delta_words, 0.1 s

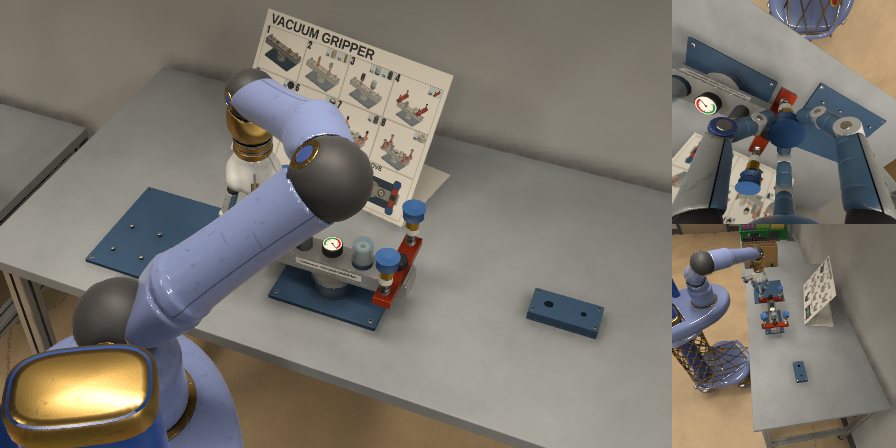R -120 966 1038, -2 100 1, -91 -3 41, 29, tips 0 -20 146, 21 13 146, -21 12 146. Base. Camera 1145, 1 68 73, 100 -1 0

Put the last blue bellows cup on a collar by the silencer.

R down 2 close 15t500513494i483491492m516491492
